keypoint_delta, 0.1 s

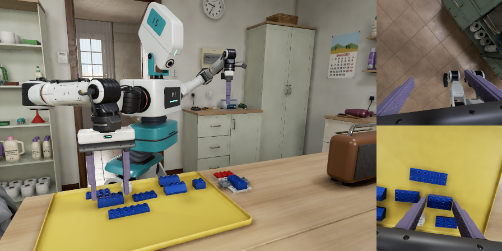R -200 279 555, 0 100 0, -92 0 -38, 68. L 232 98 1343, 0 100 -1, -17 -1 -99, 128. Base. Camera 315, 0 18 98, 100 -1 0

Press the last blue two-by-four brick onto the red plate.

R501501499463500485537500516 B500500500
